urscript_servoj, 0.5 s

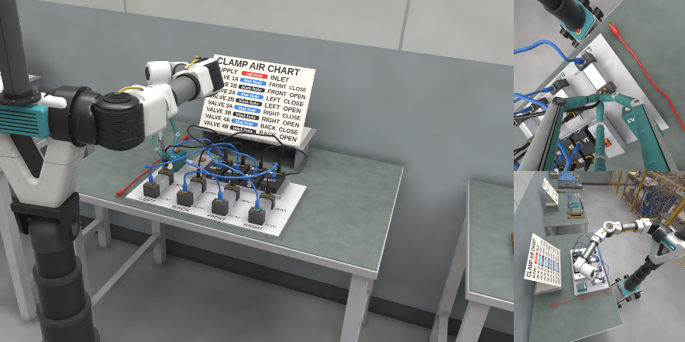R joints 90 17 -109 56 -77 90 -155, 586 -93 961, -24 -13 -96, 94 20 -26, 2, tips 0 -6 200, 4 3 200, -8 7 200. Torso joints 453. Base. Camera -938 -674 1803, 86 14 -48, 19 -98 5
servoj([1.5792, 0.3041, -1.9103, 0.9829, -1.3408, 1.5645, -2.7128])
rq_move(252)
set_thumb([0.000, -0.006, 0.200])
set_index([0.004, 0.003, 0.200])
set_middle([-0.008, 0.007, 0.200])
set_torso([0.453])
set_base([0.000, 0.000, 0.0000])

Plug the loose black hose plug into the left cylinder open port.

servoj([1.5706, 0.3008, -1.9115, 0.9803, -1.3440, 1.5575, -2.7110])
rq_move(255)
set_thumb([0.000, 0.004, 0.197])
set_index([-0.005, -0.003, 0.195])
set_middle([0.003, -0.001, 0.195])
set_base([0.000, 0.000, 0.0001])
